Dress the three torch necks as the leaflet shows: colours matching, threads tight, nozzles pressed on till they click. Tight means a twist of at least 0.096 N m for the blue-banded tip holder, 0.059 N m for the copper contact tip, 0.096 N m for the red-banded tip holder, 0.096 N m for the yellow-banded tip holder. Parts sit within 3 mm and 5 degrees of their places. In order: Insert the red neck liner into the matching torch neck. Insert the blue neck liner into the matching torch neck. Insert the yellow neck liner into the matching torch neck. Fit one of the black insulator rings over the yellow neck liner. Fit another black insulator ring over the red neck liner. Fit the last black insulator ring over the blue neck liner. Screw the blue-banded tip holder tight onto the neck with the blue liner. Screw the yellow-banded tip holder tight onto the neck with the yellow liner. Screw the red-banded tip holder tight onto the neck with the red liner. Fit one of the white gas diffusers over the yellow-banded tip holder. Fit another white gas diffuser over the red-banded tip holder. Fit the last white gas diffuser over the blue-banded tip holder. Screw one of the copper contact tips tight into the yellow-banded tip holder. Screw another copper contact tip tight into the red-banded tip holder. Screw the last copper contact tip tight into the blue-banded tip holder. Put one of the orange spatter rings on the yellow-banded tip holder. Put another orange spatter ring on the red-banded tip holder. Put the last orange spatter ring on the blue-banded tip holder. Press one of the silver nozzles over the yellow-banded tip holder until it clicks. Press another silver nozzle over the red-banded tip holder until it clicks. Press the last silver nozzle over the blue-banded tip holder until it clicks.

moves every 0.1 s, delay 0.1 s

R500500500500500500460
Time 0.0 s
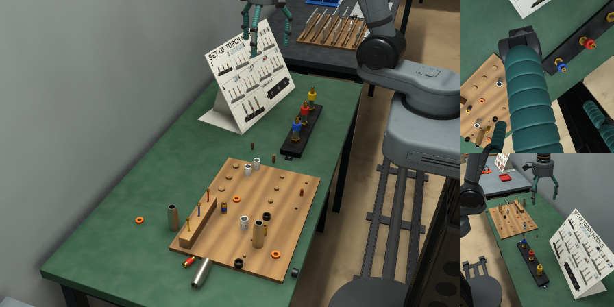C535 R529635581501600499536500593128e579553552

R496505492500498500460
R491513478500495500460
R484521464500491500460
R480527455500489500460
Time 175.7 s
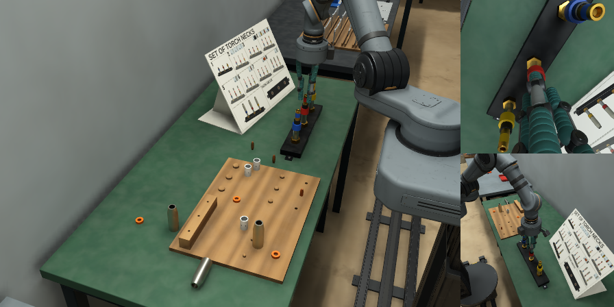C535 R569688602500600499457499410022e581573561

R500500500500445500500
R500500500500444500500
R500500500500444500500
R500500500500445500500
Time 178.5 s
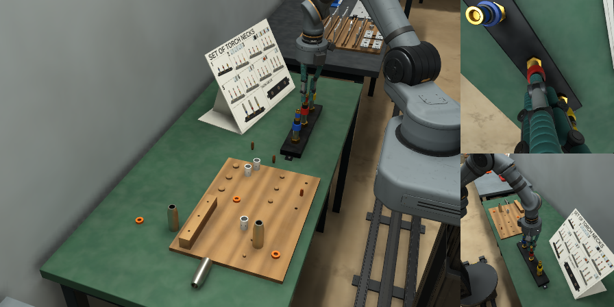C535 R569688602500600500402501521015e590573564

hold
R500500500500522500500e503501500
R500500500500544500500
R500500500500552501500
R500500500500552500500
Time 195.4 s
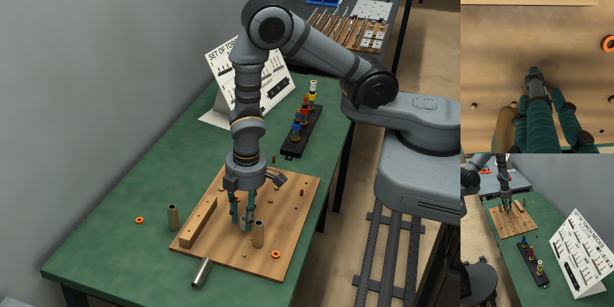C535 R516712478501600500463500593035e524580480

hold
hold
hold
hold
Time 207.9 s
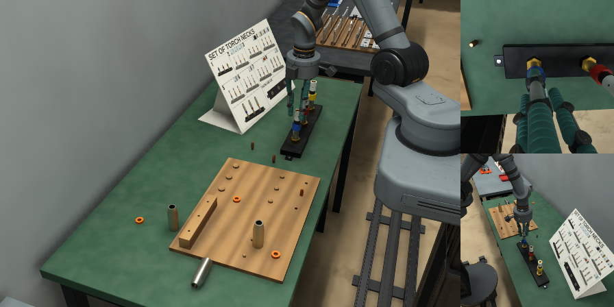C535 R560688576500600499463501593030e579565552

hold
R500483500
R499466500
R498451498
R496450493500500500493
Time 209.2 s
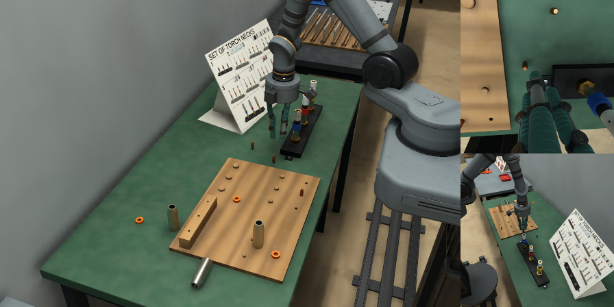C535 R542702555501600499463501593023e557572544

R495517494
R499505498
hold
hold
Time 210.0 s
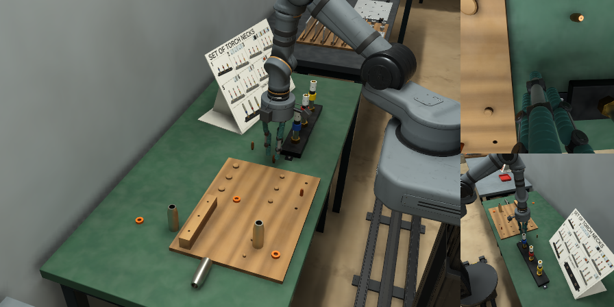C535 R541713554500600499463501593023e551581547

R500509500
R500503499500500500477
R500500500
hold
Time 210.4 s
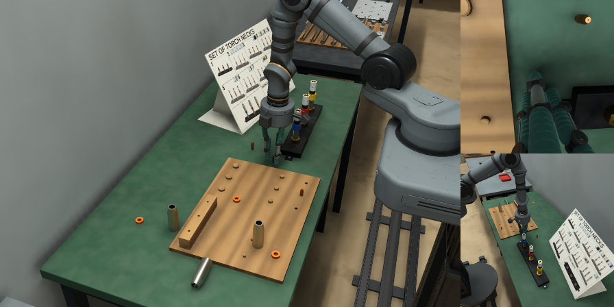C535 R541716554501600499463501593017e550584548

hold
hold
hold
hold
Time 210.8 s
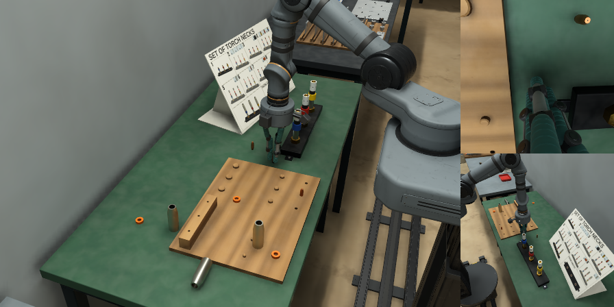C535 R541716554500600499463501593009e550584548

hold
R500483500
R500464500
R501447499e529459481
R502438501500499499500
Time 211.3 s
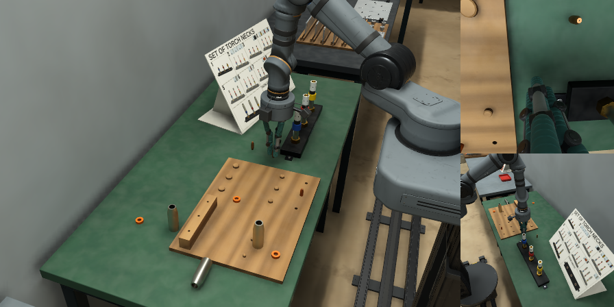C535 R540705554500600500463500593009e557572543

R507437511500496499500
R512443523499493499500
R521461539499488499500
R528478554499483499500
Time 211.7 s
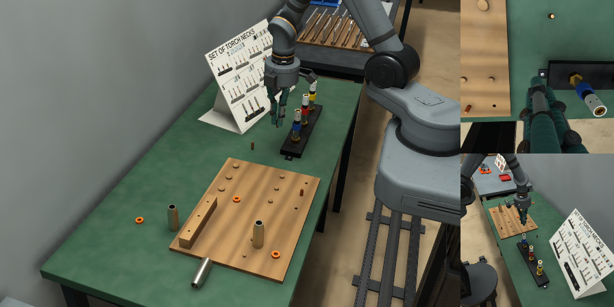C535 R544679561500600500455500589009e574559539

R532489561500481500500
R532493562500481500500
R532494561501481500500
R532494560501481500500
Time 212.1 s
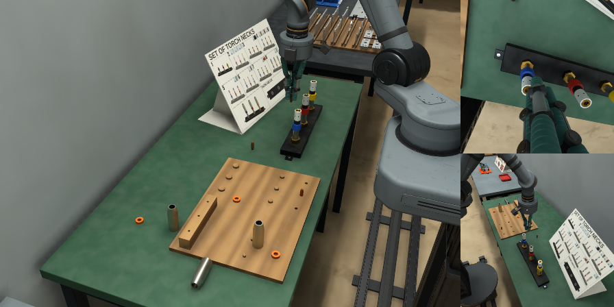C535 R557674587500600498432502573009e585564553

R532494560501481500500
R532494560501481500500
R531497559502481500500
R528503554502482500500
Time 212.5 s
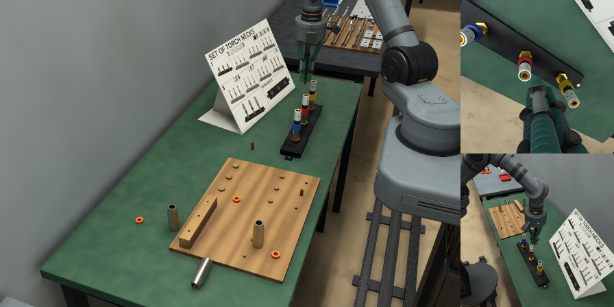C535 R571672613500600498414501551009e594574568

R520513539501487500500
R510520523501493500500
R503515510502497500500
hold
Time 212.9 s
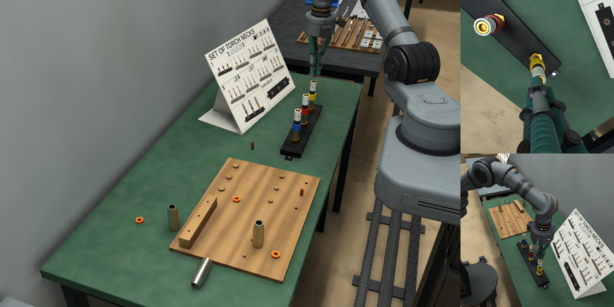C535 R579678628500600498407501536009e596585576

hold
hold
R500503500
R500507501
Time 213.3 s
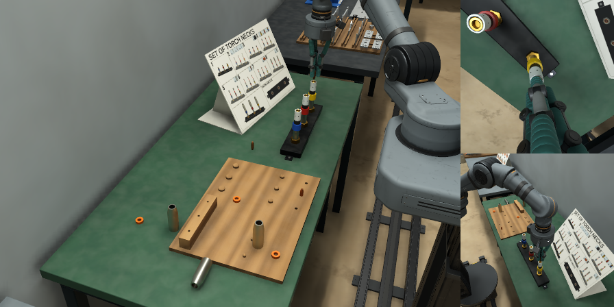C535 R579678628500600499407500536009e596584575

R500507500
R499505500
R499503500
hold
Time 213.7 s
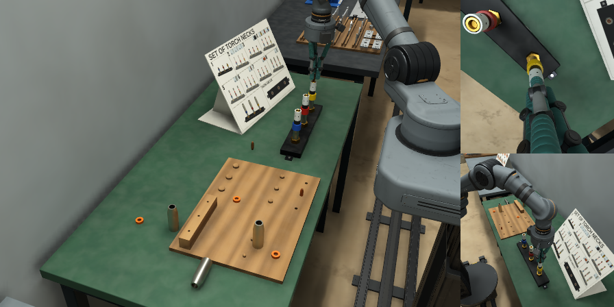C535 R579681628500600499407500536009e596585576

hold
R500500500
R500501500500504500500
R500501500500524500500
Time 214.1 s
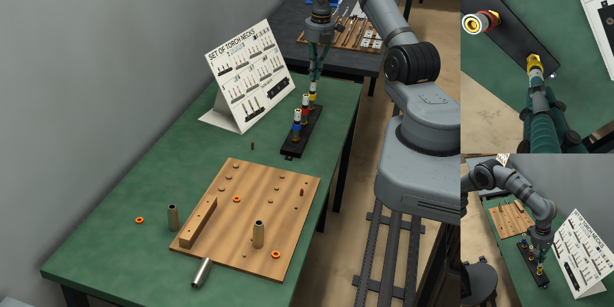C535 R579681628500600499408501538009e596585576

R500501500500546500500
R500501500500555500500
R500501500500557500500
R500501500500557500500
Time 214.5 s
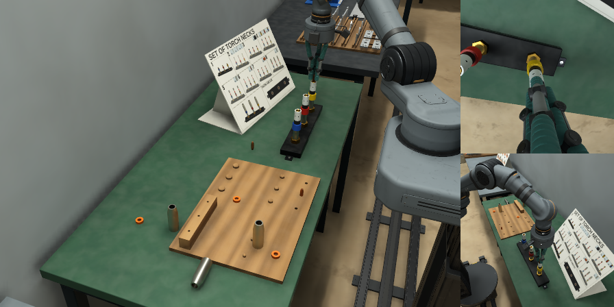C535 R579681628500600499461501592008e595585576

R500501500500557500500
R500501500500557500500
R500501500500557500500
R500501500500557500500
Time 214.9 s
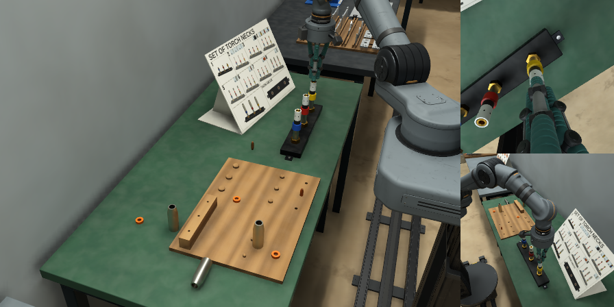C535 R579681628500600499545501589008e593585575

R500501500500558500500
R500501500500558500500
R500501500500557500500
R500501500500557500500
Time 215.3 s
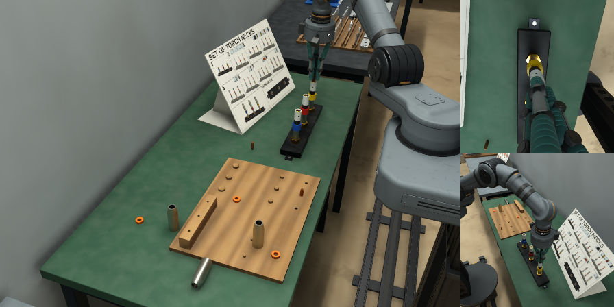C535 R579681628500600499597500522008e591585575

R500501500500557500500
R500501500500557500500
R500501500500557500500
R500501500500557500500
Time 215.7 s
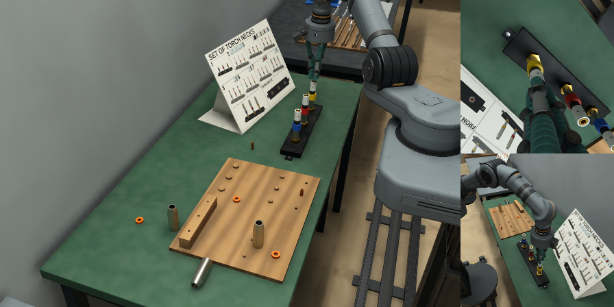C535 R579681628500600499580500440008e589587574

R500501500500558500500
R500501500500557500500e498502499
R500501500500557500500
R500501500500557500500
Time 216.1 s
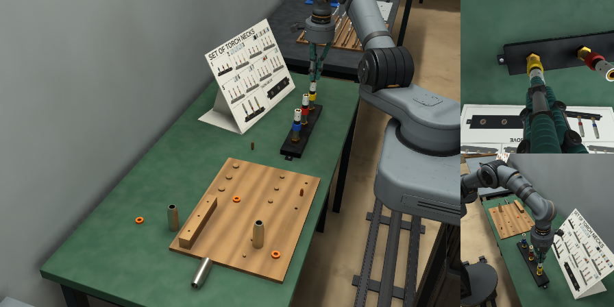C535 R579681628500600499505499400008e588588573

R500501500500558500500
R500501500500557500500
R500501500500557500500
R500501500500558500500
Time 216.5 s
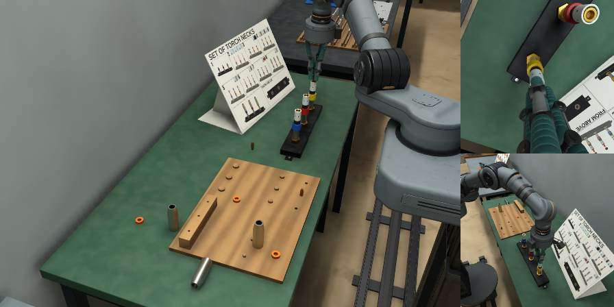C535 R579681628500600499427499432008e587591572

R500501500500554500510
R500501500500533500507
R500501500500511500500
hold
